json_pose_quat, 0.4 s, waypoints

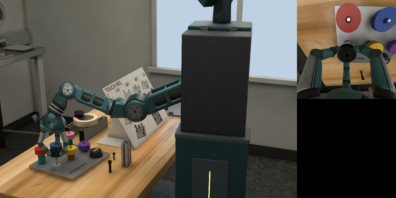R -61 606 89, 0 0 -100, 72 -70 0, 36, tips 0 -26 152, 24 14 152, -23 13 152. Base. Camera -1412 -120 780, 92 24 -31, 25 -97 -1
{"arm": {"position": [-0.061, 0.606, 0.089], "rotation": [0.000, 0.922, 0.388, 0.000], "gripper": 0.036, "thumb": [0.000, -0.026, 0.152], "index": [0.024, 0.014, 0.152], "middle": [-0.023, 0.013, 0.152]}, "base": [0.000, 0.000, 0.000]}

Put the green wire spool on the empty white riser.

{"arm": {"position": [-0.059, 0.606, 0.086], "rotation": [-0.001, 0.921, 0.389, -0.001], "gripper": 0.022, "thumb": [0.000, -0.014, 0.147], "index": [0.008, 0.004, 0.145], "middle": [-0.007, 0.005, 0.145]}}
